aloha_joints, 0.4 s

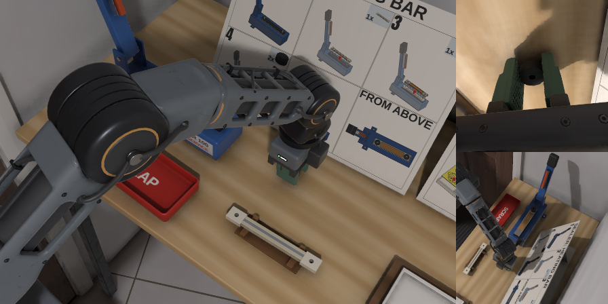R joints 13 45 78 0 56 -107, 595 -123 20, 0 0 -100, 100 7 0, 24. Torso joints 405. Camera 107 -375 815, 45 37 -81, 65 -76 2
[0.226, 0.791, 1.365, 0.000, 0.982, -1.868, 0.25, 0.405]

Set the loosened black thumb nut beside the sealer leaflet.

[0.226, 0.798, 1.370, 0.001, 0.969, -1.869, 0.41, 0.405]
